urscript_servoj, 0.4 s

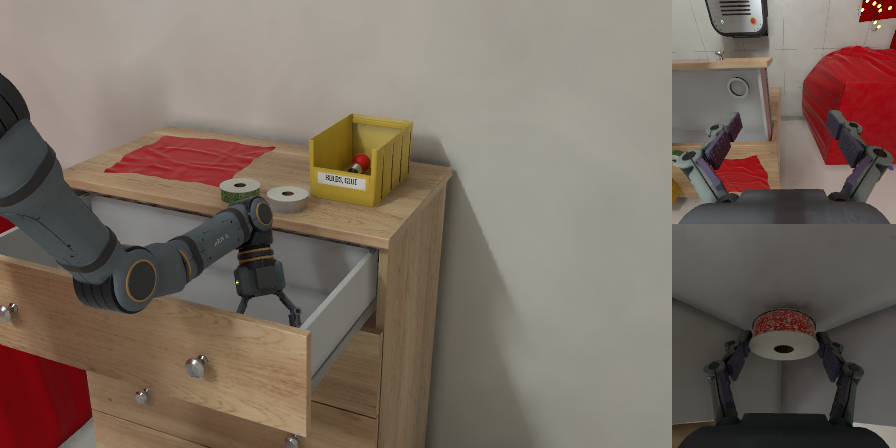R joints 25 9 65 -15 -109 126, 466 -369 811, -35 -36 -87, 72 -70 0, 82. L joints 0 136 118 132 -70 20, 402 338 1184, 0 0 -100, 0 100 0, 106. Torso joints 770. Camera -483 -883 1512, 85 35 -40, 39 -92 2
servoj([0.4365, 0.1561, 1.1332, -0.2696, -1.9024, 2.2048]) # right
rq_move(57) # right
servoj([-0.0078, 2.3671, 2.0604, 2.3014, -1.2199, 0.3577]) # left
rq_move(0) # left
set_torso([0.770])

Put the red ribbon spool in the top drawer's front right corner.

servoj([0.4385, 0.1573, 1.1238, -0.2675, -1.9049, 2.2185]) # right
rq_move(72) # right
